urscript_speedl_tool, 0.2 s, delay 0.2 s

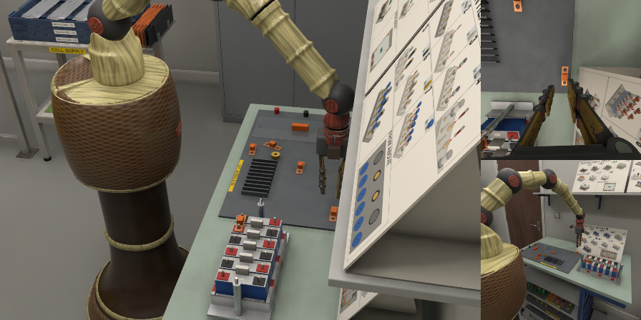R 200 1026 1245, -2 100 0, 99 2 -17, 28. Base. Camera 1136, -3 59 80, 100 4 0

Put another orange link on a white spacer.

speedl(in_tool([0.001, -0.004, 0.029, 0.00, 0.00, 0.00]), a=5)
rq_move(201)
set_base([0.000, 0.000, 0.00])
